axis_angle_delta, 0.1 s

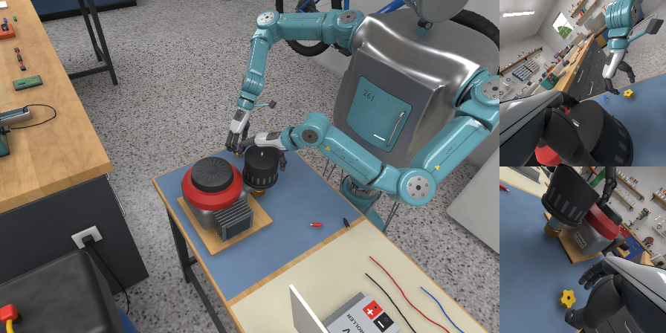R 479 -279 54, 0 0 -100, 92 40 0, 52, tips 15 14 124, 21 80 126, 4 80 125. L 527 -82 166, 7 -12 -99, -56 82 -14, 96, tips 15 19 119, 21 -115 118, 4 -112 122. Base. Camera 965 438 846, -42 -55 -72, -82 57 4

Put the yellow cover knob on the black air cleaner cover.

right position: 0.0 0.0 0.0; gripper: 5.1; thumb: 0.0 0.0 0.0; index: 0.0 0.0 0.0; middle: 0.0 0.0 0.0
left thumb: 0.0 0.1 0.0; index: 0.0 0.0 0.0; middle: 0.0 -0.3 -0.2
base: 0.0 0.0 0.0
